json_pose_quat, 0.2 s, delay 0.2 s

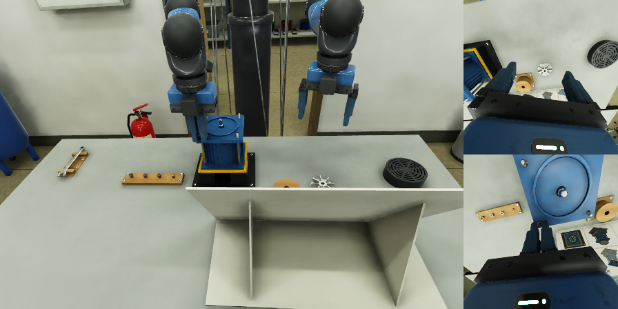R 520 -126 164, 0 0 -100, 6 100 0, 9. L 459 171 169, 0 0 -100, 34 94 0, 94. Camera 1042 -4 525, -78 -7 -63, -5 100 -6
{"right": {"position": [0.520, -0.126, 0.164], "rotation": [0.001, -0.030, -1.000, 0.000], "gripper": 0.009}, "left": {"position": [0.459, 0.171, 0.169], "rotation": [0.000, -0.171, -0.985, 0.000], "gripper": 0.094}}

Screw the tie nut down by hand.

{"right": {"position": [0.520, -0.129, 0.164], "rotation": [-0.001, -0.213, -0.977, -0.001], "gripper": 0.008}, "left": {"position": [0.460, 0.171, 0.169]}}
